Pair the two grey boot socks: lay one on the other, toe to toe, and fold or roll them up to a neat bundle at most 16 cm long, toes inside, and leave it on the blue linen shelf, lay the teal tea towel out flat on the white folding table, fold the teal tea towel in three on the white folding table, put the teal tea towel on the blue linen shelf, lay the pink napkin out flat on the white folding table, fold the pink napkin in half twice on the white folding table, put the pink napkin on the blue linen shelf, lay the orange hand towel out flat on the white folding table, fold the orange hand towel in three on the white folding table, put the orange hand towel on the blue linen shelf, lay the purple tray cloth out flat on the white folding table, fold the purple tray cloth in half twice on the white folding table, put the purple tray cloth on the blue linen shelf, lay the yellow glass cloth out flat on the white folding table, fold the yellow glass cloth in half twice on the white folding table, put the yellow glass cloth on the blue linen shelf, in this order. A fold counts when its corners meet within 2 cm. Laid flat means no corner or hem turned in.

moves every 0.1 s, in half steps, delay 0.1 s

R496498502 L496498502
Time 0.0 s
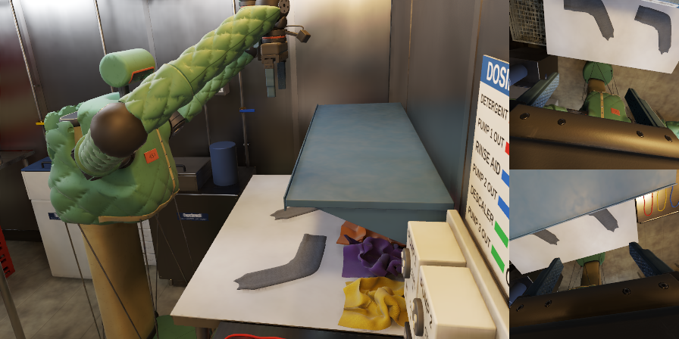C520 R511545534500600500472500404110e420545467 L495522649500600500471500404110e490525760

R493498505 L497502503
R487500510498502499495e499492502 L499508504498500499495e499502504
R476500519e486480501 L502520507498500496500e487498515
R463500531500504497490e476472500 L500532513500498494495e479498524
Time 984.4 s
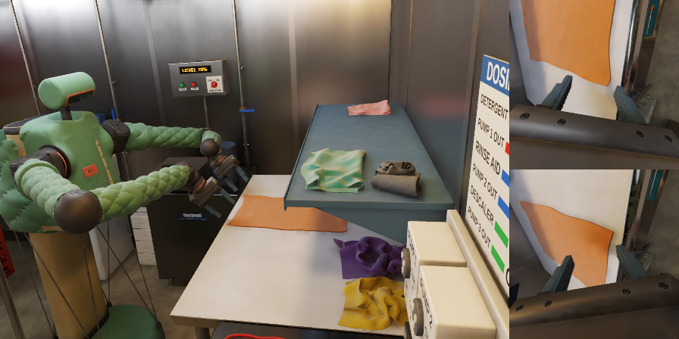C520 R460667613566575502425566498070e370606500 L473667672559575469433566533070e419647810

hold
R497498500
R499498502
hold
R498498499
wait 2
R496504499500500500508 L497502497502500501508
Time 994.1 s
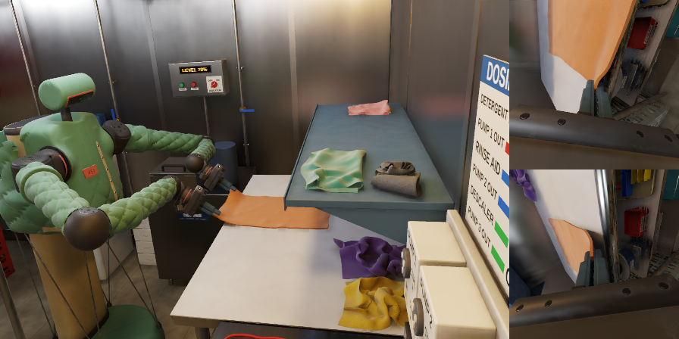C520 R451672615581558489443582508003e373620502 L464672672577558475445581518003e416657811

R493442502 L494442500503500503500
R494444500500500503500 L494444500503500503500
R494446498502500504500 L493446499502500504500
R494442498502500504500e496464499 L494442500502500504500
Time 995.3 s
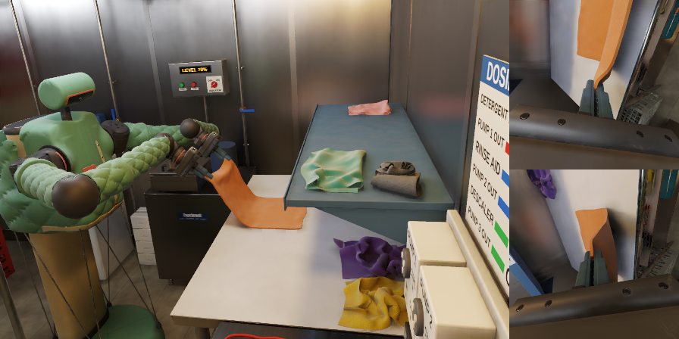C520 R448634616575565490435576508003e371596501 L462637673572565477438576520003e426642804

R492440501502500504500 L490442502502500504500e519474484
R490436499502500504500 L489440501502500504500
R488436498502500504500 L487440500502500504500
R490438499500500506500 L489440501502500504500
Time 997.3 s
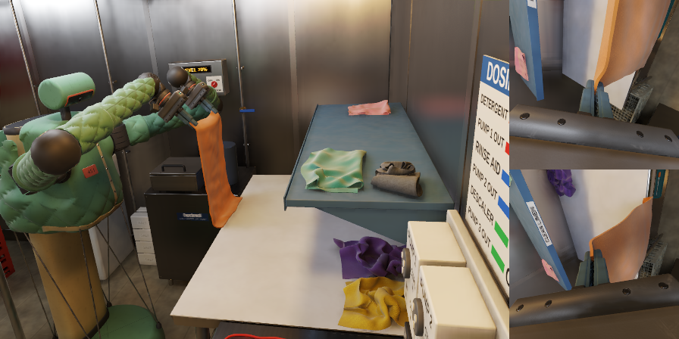C520 R440584617569572491429570509003e363566505 L452586675566572479432570522003e433599799

hold
hold
hold
hold
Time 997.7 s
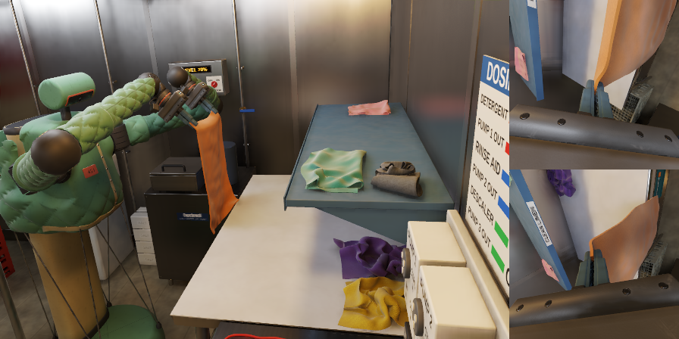C520 R440584617569572491429570509003e363566505 L452586675566572479432570522003e433599799

hold
hold
hold
hold
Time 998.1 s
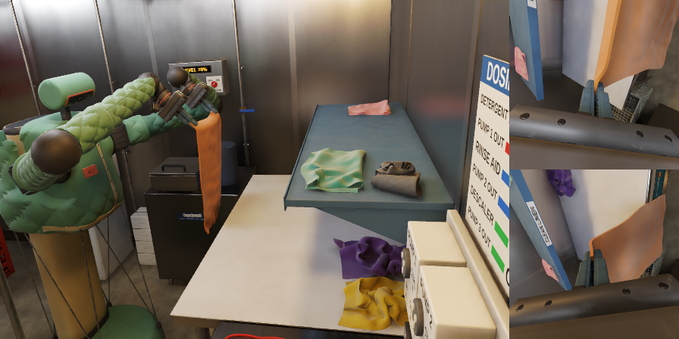C520 R440584617569572491429570509003e363566505 L452586675566572479432570522003e433599799

hold
hold
hold
hold
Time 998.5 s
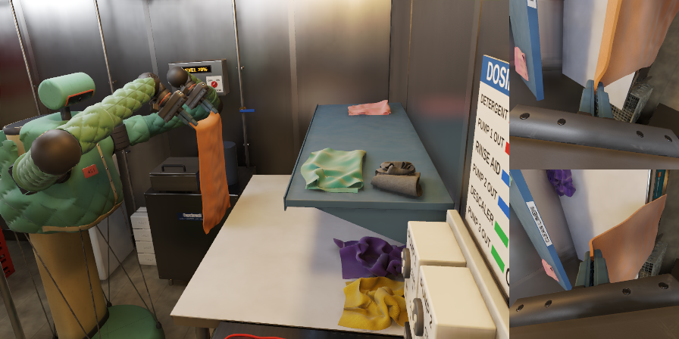C520 R440584617569572491429570509003e363566505 L452586675566572479432570522003e433599799

hold
hold
hold
hold
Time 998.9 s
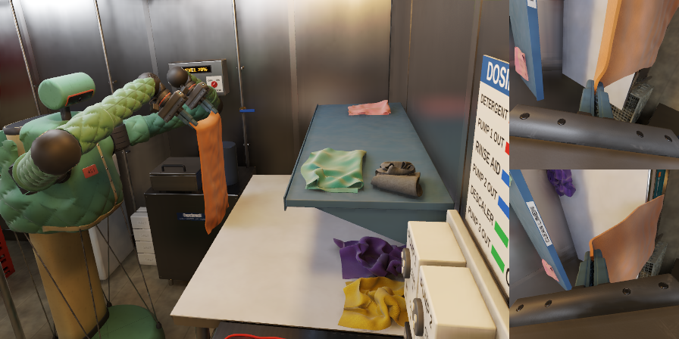C520 R440584617569572491429570509003e363566505 L452586675566572479432570522003e433599799

hold
hold
hold
hold
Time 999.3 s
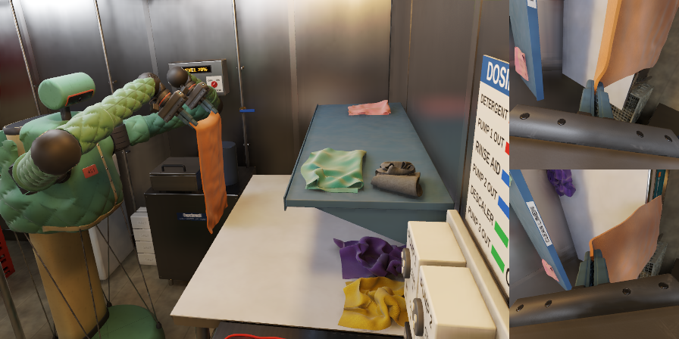C520 R440584617569572491429570509003e363566505 L452586675566572479432570522003e433599799

hold
hold
hold
hold
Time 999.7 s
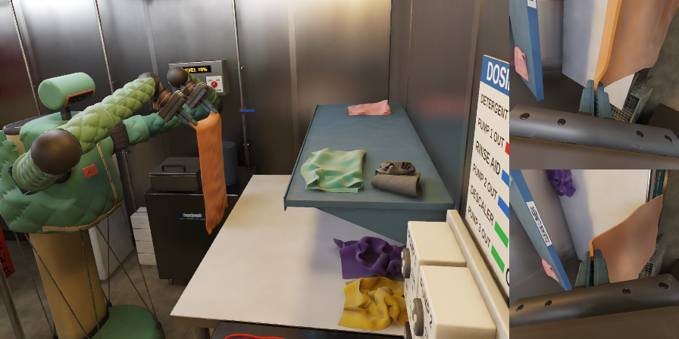C520 R440584617569572491429570509003e363566505 L452586675566572479432570522003e433599799

hold
hold
hold
hold
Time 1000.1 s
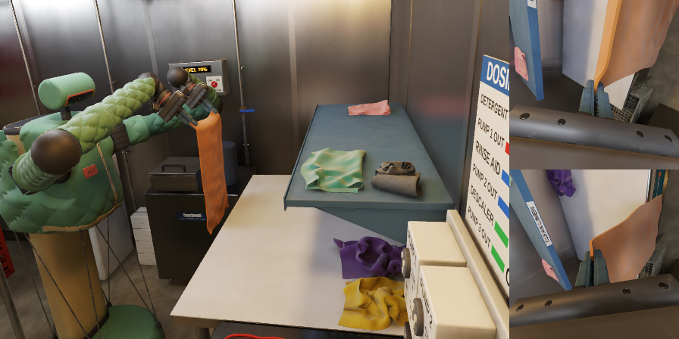C520 R440584617569572491429570509003e363566505 L452586675566572479432570522003e433599799

hold
hold
hold
hold
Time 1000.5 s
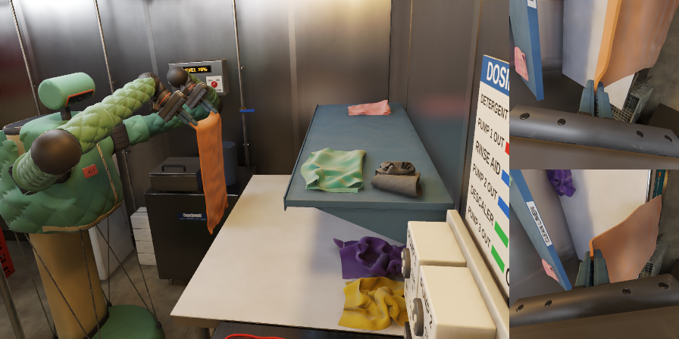C520 R440584617569572491429570509003e363566505 L452586675566572479432570522003e433599799

hold
hold
hold
R504496498 L504496495
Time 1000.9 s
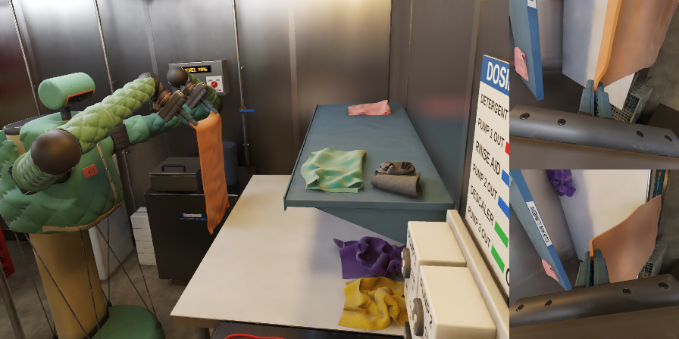C520 R440584617569572491429570509003e363566505 L452586675566572479432570522003e433599799

R513496498 L511496493500500503500
R521498494500502503500 L522498493
R531500492 L531498492
R539500491 L538498490
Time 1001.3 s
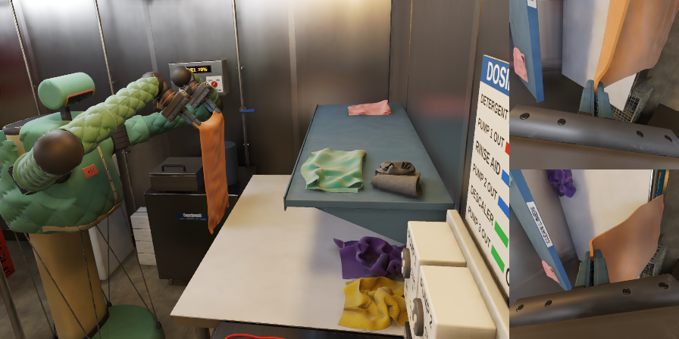C520 R444584616568573490428569510003e364566506 L457586674565573479431569522003e434600798

R539498491 L542498488500500503500
R538496490502500501500 L540500487
R539496488 L539500486
R539500488500500503500 L537500487
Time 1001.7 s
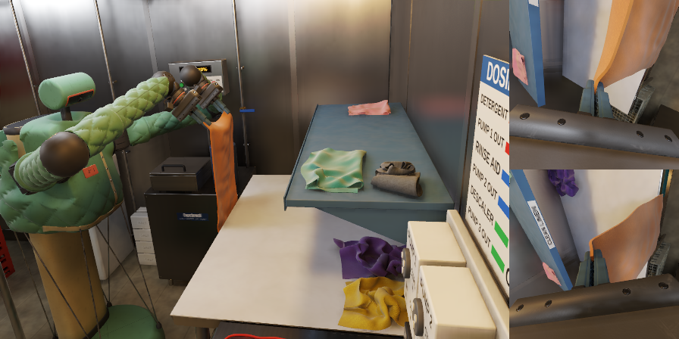C520 R453584615567573491427568510003e367568507 L466587672564574479430568522003e436602796

R542504488 L537500487502500501500
R542504488e516512509 L539502488
R540504490 L538506490
R536504491502500501500 L536508491500500503500e506508490
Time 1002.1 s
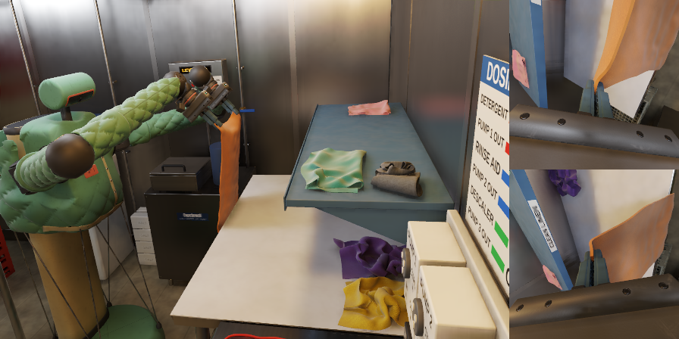C520 R463586612567574490427567510003e370570508 L476588670564574479429567523003e438603793

R536510491500500503500 L536510491
R534516487500500503500 L535512490500500503500
R534520487500500503500 L534518487
R533524489500500503500 L532522490503500503500
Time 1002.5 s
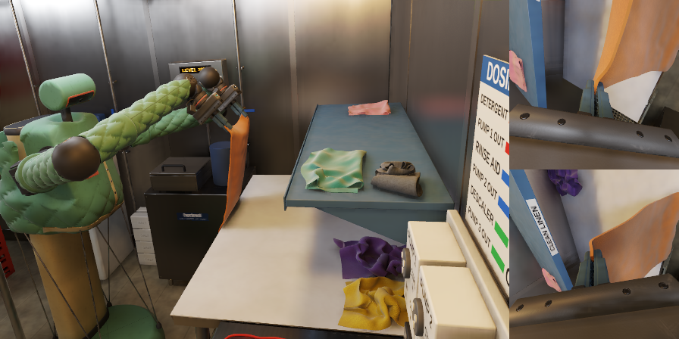C520 R472589611565575491425566510003e372573510 L484592668562576479428565523003e438604792

R533524492500500503500 L531524492
R533524492500500503500e519518508 L528524492500500503500
R532522490 L526526494500500503500
R529524491502500501500 L528528492500500503500
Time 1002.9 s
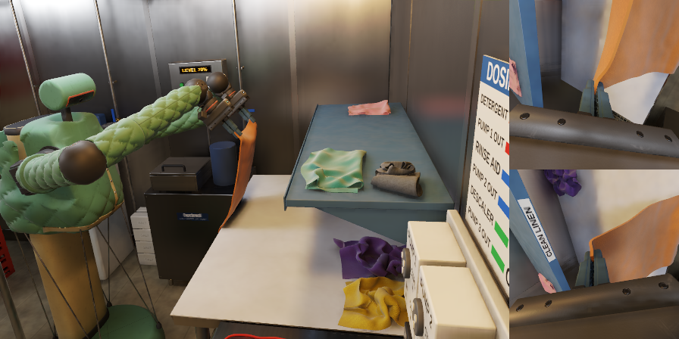C520 R480595609563577491424564510003e376576511 L492598666561577480427564523003e440607790

R526526491502500504500 L528530492
R526528488 L529532491502500501500
R523530491 L528530492502500501500
R521530491502500501500 L525528492500500503500
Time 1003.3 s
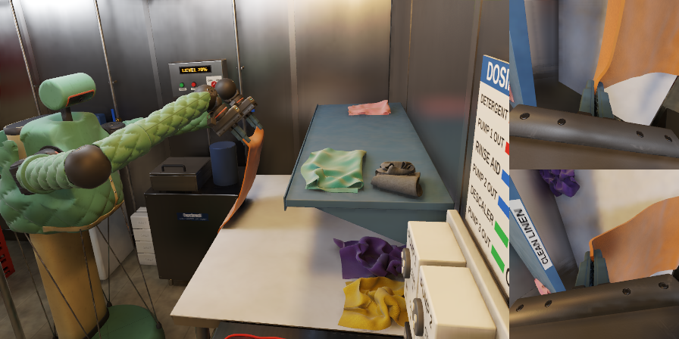C520 R487602607562578491423562511003e378579512 L499605665559578481426563524003e441611789

R522528493 L521528494500500503500
R525530492 L521532494
R526534491499500502500 L524532494502500501500
R526532491 L526532491
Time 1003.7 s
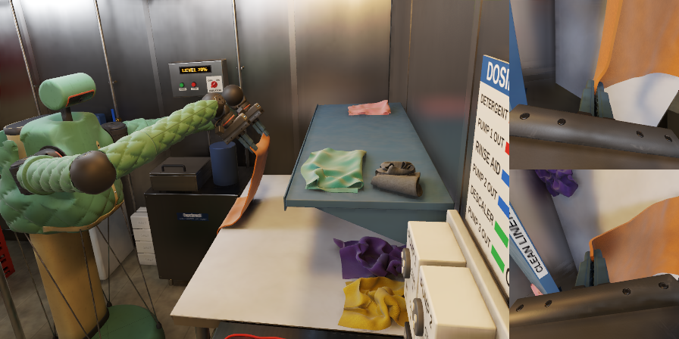C520 R493609606561579491422562511003e380584513 L504613664558579481425561524003e441614788

R525528492502500501500 L526532491
R524528494 L526530494502500501500
R525530495 L528528495
R525530495499500502500 L524528494e507512485
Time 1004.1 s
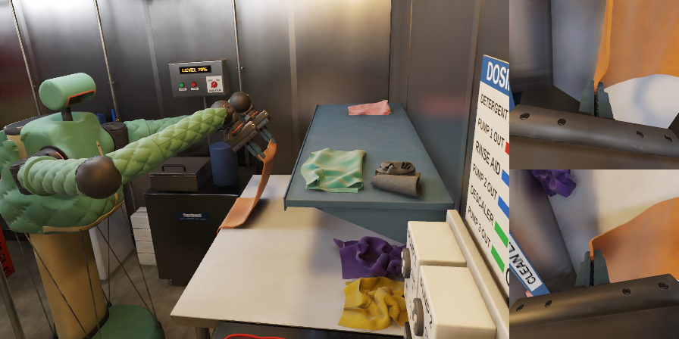C520 R499616604560579492421561511003e383588514 L511620662557580481424560525003e442618786

R525532492e520522517 L522528493
R525532492 L523528491
R525528490502500501500 L525530492500500503500
R523530491 L526530494
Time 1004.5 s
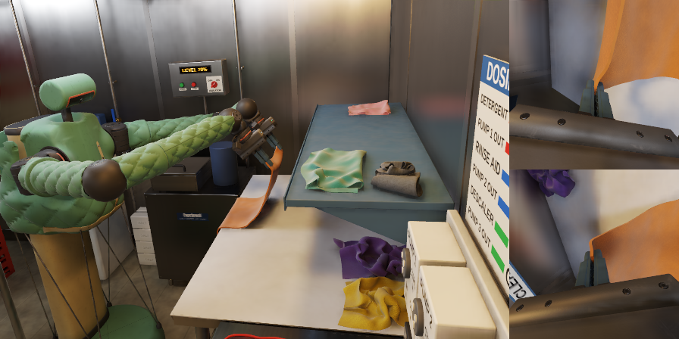C520 R505624603560580491421560511003e385591516 L517627661557580481424560524003e443620784

R525532492 L528528492
R526532494 L528528492
R529534493 L528530492
R532534493 L532532490
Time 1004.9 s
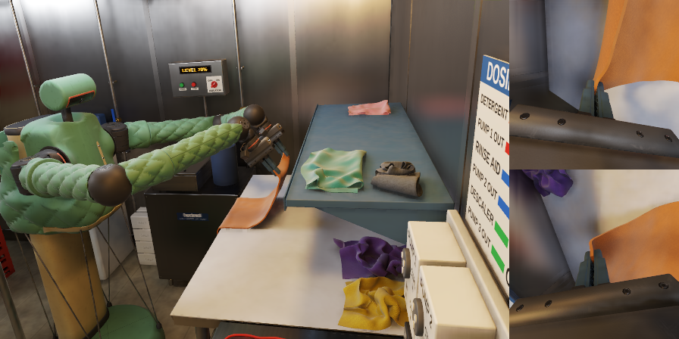C520 R512631602559580492421560511003e388595518 L524634660556580481423560525003e444623782

R532530493 L533530489
R531530492 L533530489
R528532492500500497500 L531530492500500497500
R523530491 L525528492
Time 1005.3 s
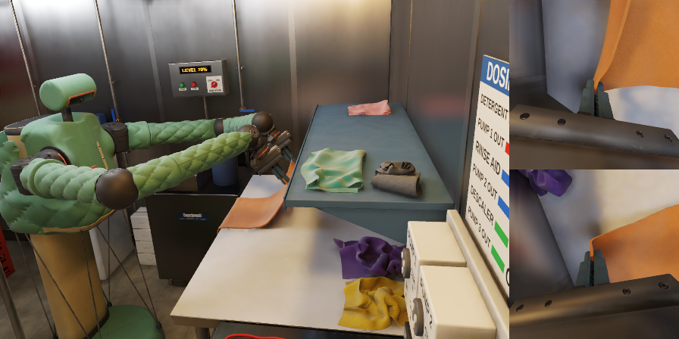C520 R520639600559580492421560511003e391600521 L532642658557580481423560525003e445626778

R518530491 L521528494
R508530494500500497500 L510528495498500496500
R497528495500500494500 L495528496498500493500e498518496
R476526498499500489500 L479528500496500489500
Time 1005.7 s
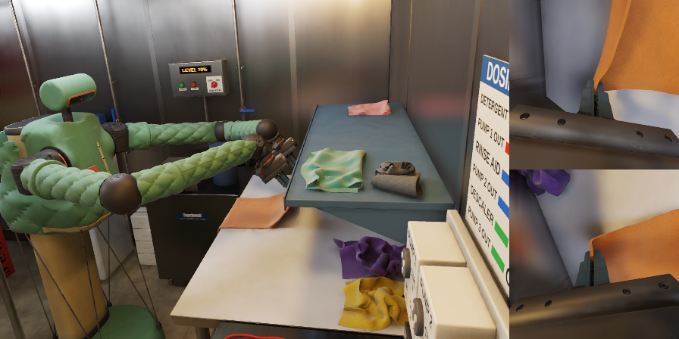C520 R523647599561579491422562511003e392604522 L536649657559579481425562524003e446630777

R461524503497500485500 L465524504496500486500
R457522508497500485500 L459522507496500486500
R461512512498500487500 L461514506496500489500
R461514512498500490500 L462514507498500490500
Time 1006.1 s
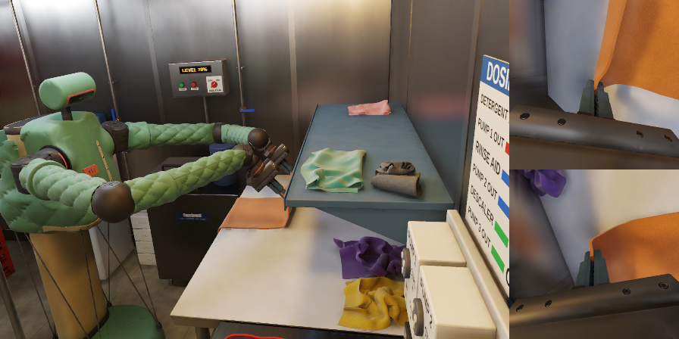C520 R516652600569572490429570510003e388608517 L529655658566572478432569522003e442634783

R459516507499500492500 L464514506498500490500
R462518504499500492500 L465516507497500492500
R462520504499500492500 L466520506497500492500
R464524506498500490500 L468522504497500492500
